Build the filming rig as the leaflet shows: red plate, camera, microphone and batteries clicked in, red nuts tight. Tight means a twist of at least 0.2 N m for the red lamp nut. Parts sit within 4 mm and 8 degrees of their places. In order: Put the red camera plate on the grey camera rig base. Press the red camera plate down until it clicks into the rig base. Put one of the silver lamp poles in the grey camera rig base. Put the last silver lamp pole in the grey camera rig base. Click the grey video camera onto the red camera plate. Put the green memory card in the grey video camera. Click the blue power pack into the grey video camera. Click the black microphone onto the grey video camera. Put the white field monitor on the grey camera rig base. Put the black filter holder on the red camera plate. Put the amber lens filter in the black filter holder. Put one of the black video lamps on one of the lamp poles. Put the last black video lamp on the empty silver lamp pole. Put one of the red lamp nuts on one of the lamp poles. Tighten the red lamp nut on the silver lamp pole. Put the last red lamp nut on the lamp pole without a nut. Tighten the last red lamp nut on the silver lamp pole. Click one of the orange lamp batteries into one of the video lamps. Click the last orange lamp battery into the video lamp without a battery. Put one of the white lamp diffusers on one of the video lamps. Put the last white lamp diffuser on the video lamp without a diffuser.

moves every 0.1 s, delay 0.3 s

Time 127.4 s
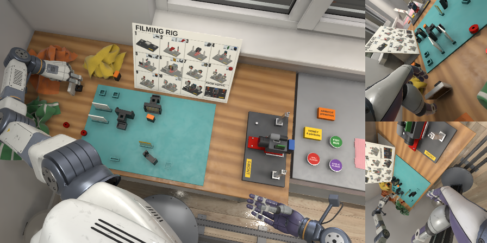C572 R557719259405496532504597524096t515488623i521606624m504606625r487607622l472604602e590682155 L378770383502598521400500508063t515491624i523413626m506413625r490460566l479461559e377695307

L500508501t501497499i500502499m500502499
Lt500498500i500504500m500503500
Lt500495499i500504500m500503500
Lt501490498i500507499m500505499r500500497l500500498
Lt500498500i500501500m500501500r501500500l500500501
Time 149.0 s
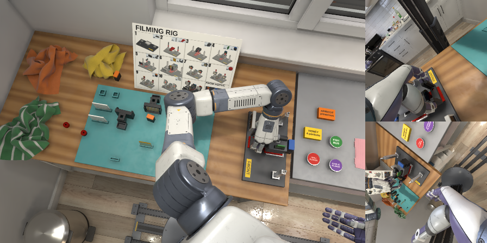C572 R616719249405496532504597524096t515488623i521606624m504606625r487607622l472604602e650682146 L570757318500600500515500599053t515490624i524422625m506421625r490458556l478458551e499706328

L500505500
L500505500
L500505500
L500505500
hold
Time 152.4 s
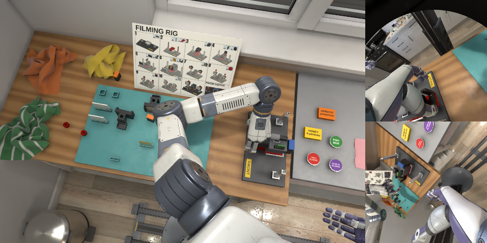C572 R616719249405496532504597524096t515488623i521606624m504606625r487607622l472604602e650682146 L560752318501600501503499600071t515497624i524410626m506410625r490460563l478460556e487712322

L452502500500480501500
L452502500500480501500e443468480
L452502500500479500500l501501501e446467475
L453502499499480500500e451470469
L452502500499480500500e456475462
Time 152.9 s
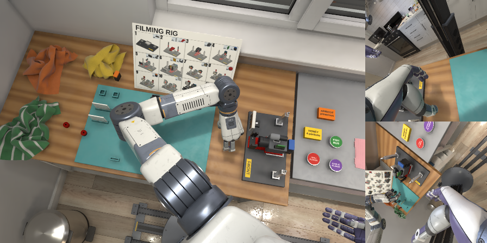C572 R616719249405496532504597524096t515488623i521606624m504606625r487607622l472604602e650682146 L536752318500600500470500595071t515496624i524410626m506410625r490460566l478460559e457702316

L452503500500480501500e462485453
L451504501500479501500
L452503500500480501500e475501441
L453501500500480501500e485511436
L453501499500480501500e494519432
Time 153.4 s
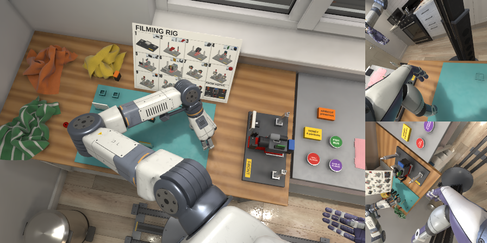C572 R616719249405496532504597524096t515488623i521606624m504606625r487607622l472604602e650682146 L514753318501600499439501579071t515496624i524410626m506410625r490460566l479461560e434689299

L453502498500480501500e503523433
L452503498500480501500e510524438
L452503498500480501500e516524446
L451504498499480500500e516519454
L453506498499480500500e512510465
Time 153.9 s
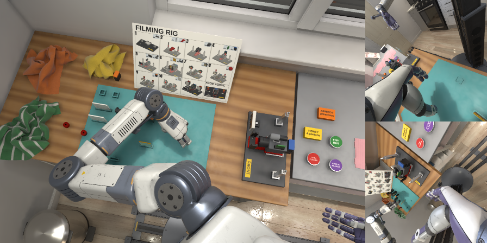C572 R616719249405496532504597524096t515488623i521606624m504606625r487607622l472604602e650682146 L491754318500600500416500554071t515496624i524410626m506410625r490460566l479461560e428694268

L458513499499482501500
L467520500500486501500
L480522501500492501500
L492517501
L500510501
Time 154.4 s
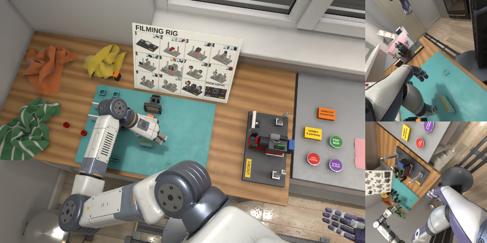C572 R616719249405496532504597524096t515488623i521606624m504606625r487607622l472604602e650682146 L468756316501600499403501524071t515496624i524410626m506410625r490460566l479461560e434701248

L501504500
hold
hold
Li499499500m500501500
Lt501504500i498495500m499512498
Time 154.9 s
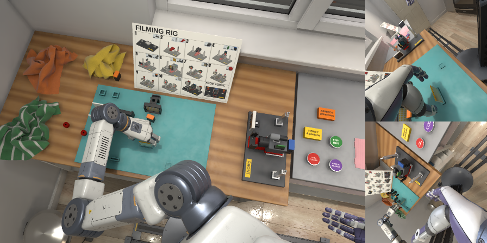C572 R616719249405496532504597524096t515488623i521606624m504606625r487607622l472604602e650682146 L463763317500600499401500517071t515496624i524410626m506410625r490460566l479461560e435703246

Lt501509500i495489500m499531483
Lt500514499i493487499m500542461
Lt500512499i494490498m501531456
Lm501514469
hold
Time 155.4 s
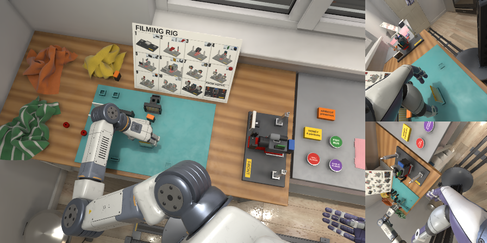C572 R616719249405496532504597524096t515488623i521606624m504606625r487607622l472604602e650682146 L463763316500600499402500517070t515500625i522404626m505425621r490460566l479461560e435703246

Lm500501495
Lm500500498
L500504500t500484501i499511501
L500512499501500500500
L500518499t500486501i500513501
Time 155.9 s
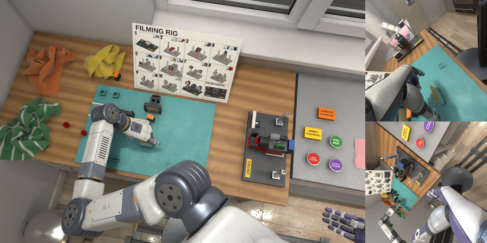C572 R616719249405496532504597524096t515488623i521606624m504606625r487607622l472604602e650682146 L463763316500600499402500517071t515512623i516394624m506457575r490460566l479461560e435703246

L501518500t500499500i500503500
L501514501t500494500i500509501m500500499r500500499l500500499
L501511501t500496500i500505500m500499500r500500501l500499500
L500507500i500505500m501500500r500500501
L500503500i500500499m500500501r500500501
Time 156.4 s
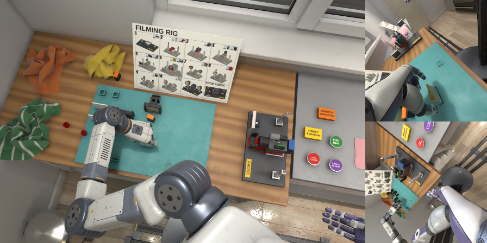C572 R616719249405496532504597524096t515488623i521606624m504606625r487607622l472604602e650682146 L463770316500600500402500517048t515496625i515409625m506457574r490460566l479461560e437705246

Lt500493500i500506500m500500499r500500498l500500499
Lt500498500i500503500m499500500r500500499l500501500
Lt500501500i500500501
Lt500497500i500505500r500500501
Lt500497500i500505500
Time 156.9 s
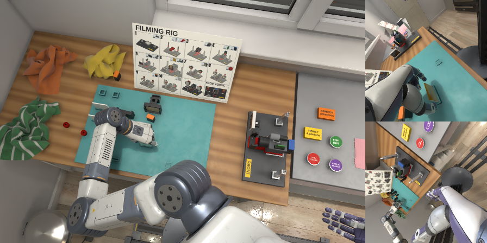C572 R616719249405496532504597524096t515488623i521606624m504606625r487607622l472604602e650682146 L463772316500600500402500517038t515489625i515416625m506456574r490460566l479460559e437706247

Li500503500m501500500
Lt500497500i500505500
Lt500496500i500505500
Li500506500
Lt500500499i500501500
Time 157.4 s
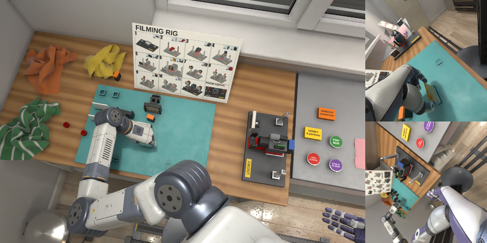C572 R616719249405496532504597524096t515488623i521606624m504606625r487607622l472604602e650682146 L463772316500600500402500517033t515486625i515421626m506456574r490460566l479461560e437706247

Lt500495499i500506499m500500499r500500499l500499499
Lt501490499i501510498m500500497r500500497l501500498
Lt501486498i502513497l501500497
Lm500500497r500500497l501499497
Lt500486498i501513498m500500497r500500497l501500497
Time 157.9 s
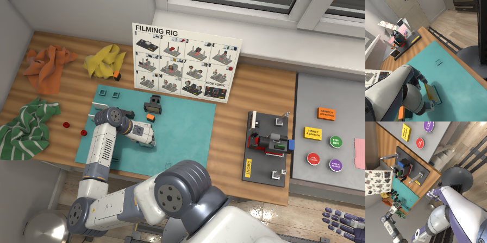C572 R616719249405496532504597524096t515488623i521606624m504606625r487607622l472604602e650682146 L463772316500600500402500517029t515485624i515425626m507456574r490460566l478461559e437706247

Lt501486498m500500497r500500497l501500498
Lm500500497r500500497l500500498
hold
Lm500500497r500499497l500500498
L500495500
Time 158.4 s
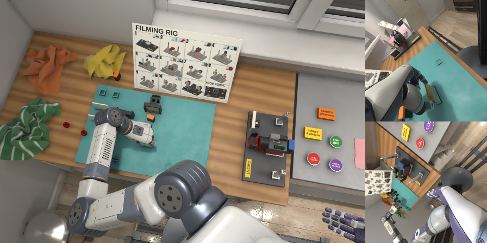C572 R616719249405496532504597524096t515488623i521606624m504606625r487607622l472604602e650682146 L463772316500600500402500517028t515484624i515426625m507456569r490460561l479461555e437706247

L500485500m500500497r500499498l500499498
L506474501500496500500
L518466501501491500500
L532467503500485499500m500499498r499499499l500499499
L542475507500482499500
L547484512500479500500
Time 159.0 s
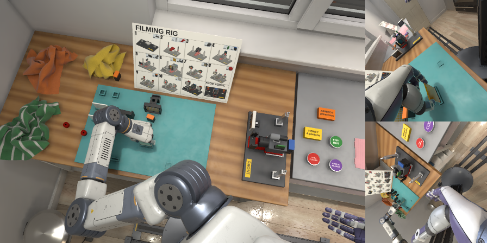C572 R616719249405496532504597524096t515488623i521606624m504606625r487607622l472604602e650682146 L463767317500600500401500516028t515484624i515426625m507456564r490459557l479460552e436704246

L549489516500479500500r500498499
L549490518500479500500e520523505
L548488521500479500500e522525511
L548488522500478500500e524526514
L550488522500478499500e526526517
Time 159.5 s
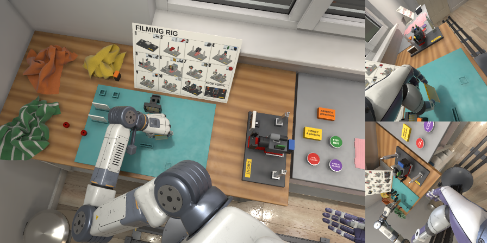C572 R616719249405496532504597524096t515488623i521606624m504606625r487607622l472604602e650682146 L482756321500600500401500487028t515484624i515426625m507455562r490458556l478459551e441708242

L550490521501479499500e530527519
L550489521501479500500e535528521
L549489520501479500500e537526522
L550489517500479500500e530519526
L550490512500479500500e532517523
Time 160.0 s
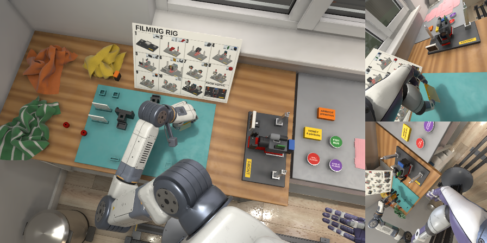C572 R616719249405496532504597524096t515488623i521606624m504606625r487607622l472604602e650682146 L506750331500600500412500453028t515484624i515426625m507455562r490457556l478459551e453721250

L549490507500479500500e532515523
L549491502500479500500e533514520
L549491496501479500500e530510522
L550491489501479500500e531509520
L551491481500478500500e531507523
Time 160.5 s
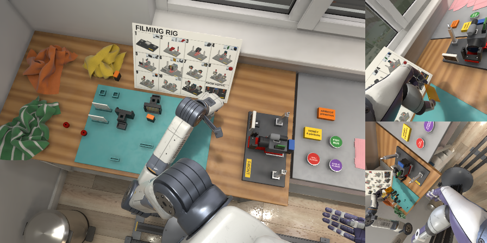C572 R616719249405496532504597524096t515488623i521606624m504606625r487607622l472604602e650682146 L532745339500600500436500423028t515484624i515426625m507455562r490457556l478459551e472732264

L550491474500479500500e531505525
L548492467500480500500e536504520
L544494465500482500500e537504516
L540497467500486500500e539503506
L529503477500491500500e528502498
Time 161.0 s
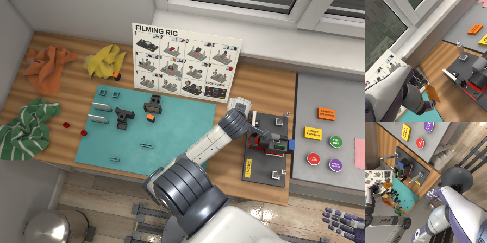C572 R616719249405496532504597524096t515488623i521606624m504606625r487607622l472604602e650682146 L554741333500600500463500407028t515484624i515426625m507455562r490457556l478459551e484735273

L517510487e513502493
L506512496
hold
L499503501500500500500
hold
